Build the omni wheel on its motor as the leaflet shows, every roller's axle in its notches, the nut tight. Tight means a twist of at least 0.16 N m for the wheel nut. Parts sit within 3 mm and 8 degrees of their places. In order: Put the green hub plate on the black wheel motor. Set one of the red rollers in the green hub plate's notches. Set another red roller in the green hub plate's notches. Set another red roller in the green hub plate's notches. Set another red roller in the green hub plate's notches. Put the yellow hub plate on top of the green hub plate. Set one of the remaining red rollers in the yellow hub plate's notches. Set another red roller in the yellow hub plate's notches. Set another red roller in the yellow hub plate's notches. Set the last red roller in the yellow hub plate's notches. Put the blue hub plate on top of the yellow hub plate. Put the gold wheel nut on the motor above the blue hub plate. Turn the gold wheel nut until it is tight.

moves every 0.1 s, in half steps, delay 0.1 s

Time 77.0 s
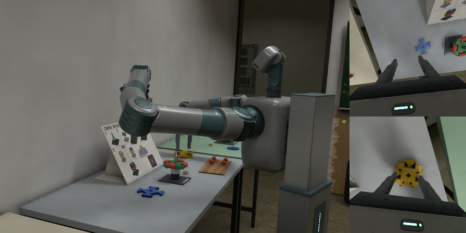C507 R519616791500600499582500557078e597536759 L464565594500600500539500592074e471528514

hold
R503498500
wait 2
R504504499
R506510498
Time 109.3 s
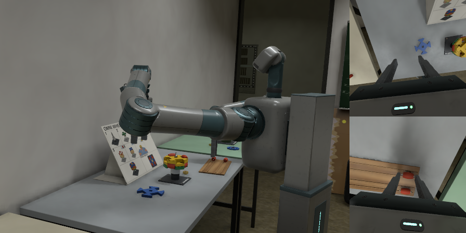C507 R564619763500600500529500596052e647534768 L464565594500600500539500592074e471528515

hold
hold
R502500499
R502500499500502500460
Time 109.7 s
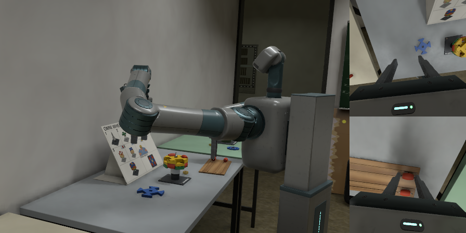C507 R564621763500600500529500596052e647535768 L464565594500600500539500592074e471528515

R502500499500502500460
R502498499500500500460
R502500499500500500490
R502498499498500501490
R500490497500502500490
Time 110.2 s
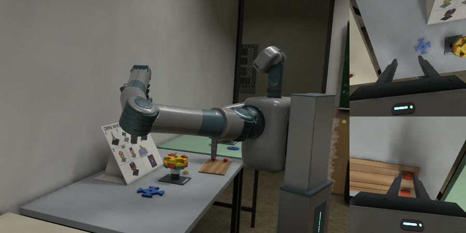C507 R564621763501600500530500595039e647535768 L464565594500600500539500592074e471528515

R498480491
R492464479501506502500
R482450461500510500500
R471440440500516500500
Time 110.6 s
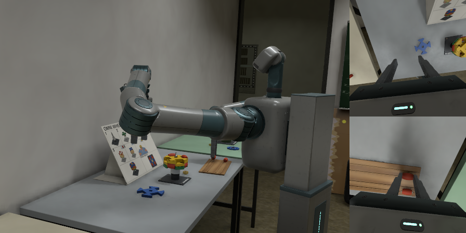C507 R563618761500600500532500595039e647534768 L464565594500600500539500592074e471528515

R460436418500520500500e446462498
R452438404500524500500e432462495
R447440395500526500500e422460492
R445444391497526500500e415462488
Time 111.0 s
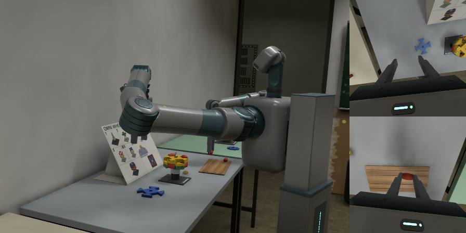C507 R555606745500600501545499589039e636527767 L464565594500600500539500592074e471528515

R445446389497526500500e412460485
R445448389498526501500e405460478
R445452389500526500500e402464475
R444454387500524500500e400460469
